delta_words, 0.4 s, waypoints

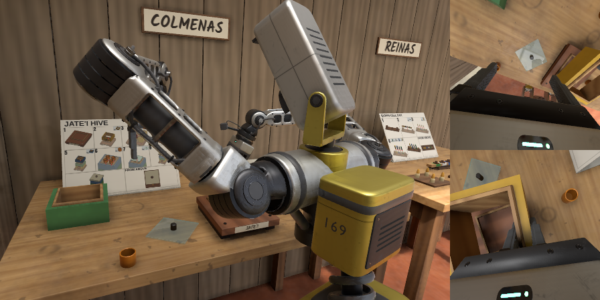R 17 323 947, -46 88 -12, -29 -2 96, 22. L -182 211 760, 0 100 0, 82 0 58, 110. Base. Camera 1292, 1 25 97, 100 -4 0

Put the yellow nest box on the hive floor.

R left 2 down 25 near 17 tipnear 1 ccw 7 close 22 L right 0 B500500500
